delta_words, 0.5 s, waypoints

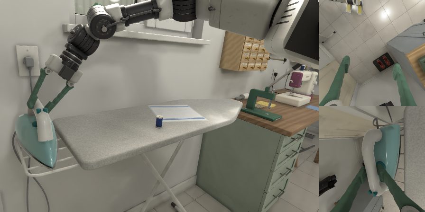R -352 228 599, -45 83 -33, 63 56 53, 28. L -120 73 -153, 0 100 0, -10 0 -100, 124. Camera 1222, 3 31 95, 100 -9 0

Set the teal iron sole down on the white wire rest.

R right 1 up 1 tipaway 0 open 25 L right 1
